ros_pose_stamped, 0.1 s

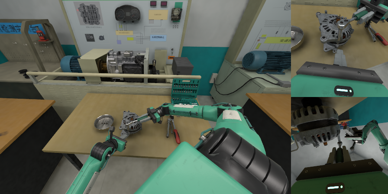R 512 -368 151, 29 96 -6, -96 29 1, 21. L 507 -232 97, 32 -76 -57, -92 -39 0, 0. Camera 119 -61 735, 59 -52 -62, -67 -75 0
right_pose: {position: {x: 0.5120, y: -0.3677, z: 0.1514}, orientation: {x: -0.431, y: 0.587, z: 0.411, w: 0.548}}
right_gripper: {position: 0.0207}
left_pose: {position: {x: 0.5074, y: -0.2322, z: 0.0973}, orientation: {x: 0.739, y: -0.489, z: 0.386, w: 0.255}}
left_gripper: {position: 0.0000}

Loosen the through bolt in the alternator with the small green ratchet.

right_pose: {position: {x: 0.5264, y: -0.3684, z: 0.1511}, orientation: {x: -0.478, y: 0.549, z: 0.456, w: 0.512}}
right_gripper: {position: 0.0000}
left_pose: {position: {x: 0.5075, y: -0.2319, z: 0.0974}, orientation: {x: 0.739, y: -0.489, z: 0.386, w: 0.256}}
